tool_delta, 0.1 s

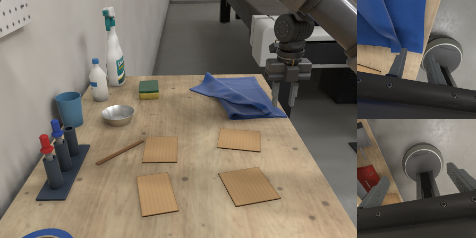R 695 262 809, 0 100 0, 100 0 -1, 110. L 288 397 830, 0 100 0, 100 0 -1, 36. Camera 445, -1 47 88, 100 2 0

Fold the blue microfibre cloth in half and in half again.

R500500500500500500500 L500501475
